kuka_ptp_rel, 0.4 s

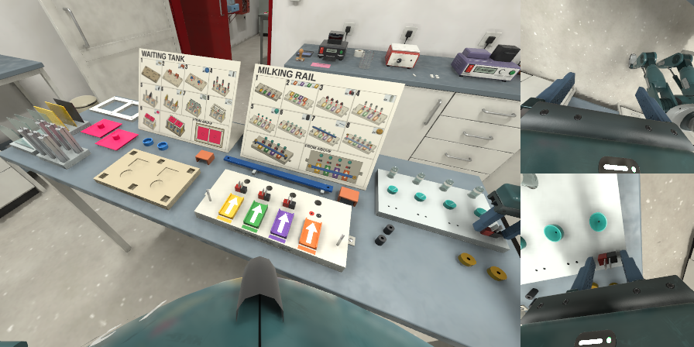R joints 79 92 -92 94 -90 77 23, 350 -552 41, 0 0 -100, -37 -93 0, 46. L joints 94 115 -72 127 -78 108 3, 217 471 206, 0 0 -100, -19 -98 0, 110. Torso joints 403. Base. Head 0 45. Camera 110 0 473, 70 0 -71, 0 -100 0

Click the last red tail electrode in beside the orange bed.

R: PTP_REL {A1 -0.42, A2 -0.16, A3 -0.32, A4 -0.12, A5 -0.03, A6 -0.66, A7 0.08}
R: GRIP(23.9)
